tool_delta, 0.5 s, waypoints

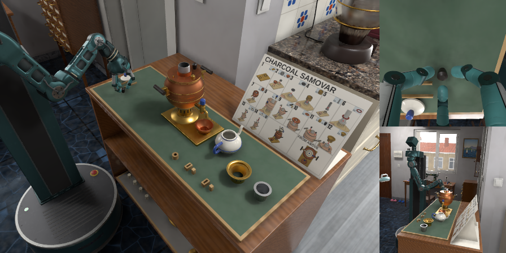R -321 734 1099, -1 100 0, -99 -1 -17, 32, tips 0 -24 152, 21 12 152, -21 12 152. Base. Camera 778, 0 67 74, 100 0 0

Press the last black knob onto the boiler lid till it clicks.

R500500508500500500493t500504500i496498500m503498500 B500500500
